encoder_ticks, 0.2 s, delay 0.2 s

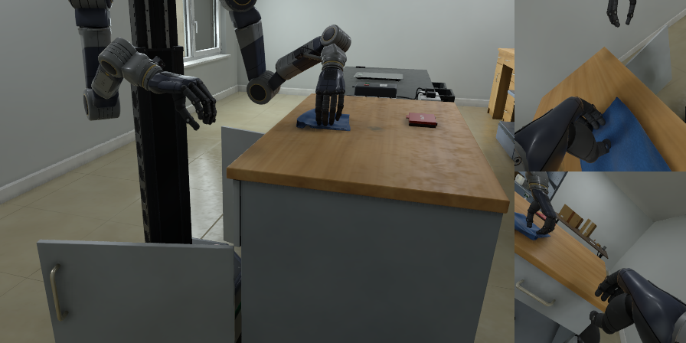R joints 19 0 -22 116 41 -66 -41, 448 -49 916, 32 32 -89, 63 63 45, 26, tips 15 26 125, 21 68 126, 4 67 126, -12 68 121, -28 70 109. L joints 80 20 -47 106 52 -100 -55, 391 325 870, 1 -1 -100, -76 65 -2, 26, tips 15 -26 124, 21 -67 125, 4 -67 125, -12 -68 122, -28 -70 109. Torso joints 579. Camera 1360 -384 1151, -83 43 -35, 46 89 1
2262,2049,1803,3370,2519,1292,1578,26,15,26,125,21,68,126,4,67,126,-12,68,121,-28,70,109,2957,2281,1519,3249,2643,909,1420,26,15,-26,124,21,-67,125,4,-67,125,-12,-68,122,-28,-70,109,579

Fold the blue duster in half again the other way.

2262,2049,1803,3371,2519,1292,1578,26,14,27,124,21,69,126,4,67,126,-12,68,121,-28,69,109,2962,2305,1548,3276,2692,875,1441,26,15,-26,124,21,-67,125,4,-68,125,-12,-68,122,-27,-70,109,579
